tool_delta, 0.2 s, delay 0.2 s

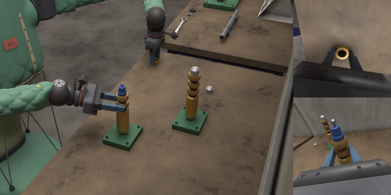R -70 770 1077, 98 18 -3, -3 0 -100, 42. L 51 895 1596, 0 100 0, -43 0 -90, 42. Camera 914, 1 57 82, 100 -2 0

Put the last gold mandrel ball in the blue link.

R494499502500498501490 L514562444500500500490
